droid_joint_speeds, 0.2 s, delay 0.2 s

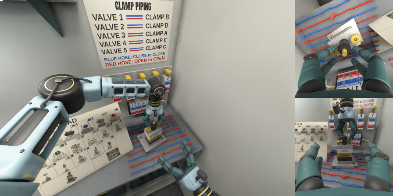R joints -38 37 -22 134 7 10 94, 357 -65 1011, 76 64 7, 64 -77 0, 112, tips 19 -66 131, 19 66 131, -19 66 131, -19 -66 131. L joints 101 17 -106 82 -77 79 161, 502 37 1021, 0 0 -100, -16 99 0, 40, tips 18 28 131, 19 -28 131, -19 -27 131, -19 27 131. Torso joints 763. Base. Camera 138 13 1475, 77 12 -62, 16 -99 0

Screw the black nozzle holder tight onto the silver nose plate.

[0.00, 0.00, 0.00, 0.00, 0.00, 0.00, 0.00, 0.00, 0.000, 0.000, 0.000, 0.000, 0.000, 0.000, 0.000, 0.000, 0.000, 0.000, 0.000, 0.000, 0.02, 0.03, 0.00, 0.05, 0.01, 0.01, 0.01, 0.70, 0.000, -0.025, 0.000, 0.000, 0.023, 0.000, 0.000, 0.026, 0.001, 0.000, -0.025, 0.000, 0.000, 0.000, 0.000, 0.00]
